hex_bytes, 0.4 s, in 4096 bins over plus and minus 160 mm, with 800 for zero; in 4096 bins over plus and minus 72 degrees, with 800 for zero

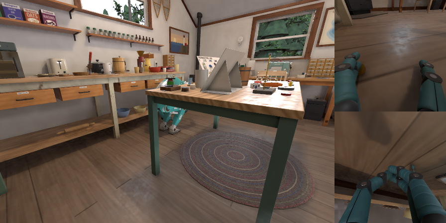R 318 767 2475, -51 84 18, -13 14 -98, 0, tips 0 -4 144, 12 3 146, -12 3 146. L 100 908 2449, 80 32 50, 51 7 -86, 126, tips 0 75 146, 12 -74 147, -12 -74 146. Base. Camera 936, 0 29 96, 100 2 0

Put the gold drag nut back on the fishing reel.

800800800800800800FFF8008008008008008008008008008E97E87B08008008000008007DA7FD8008327FF80082D7F8800800800
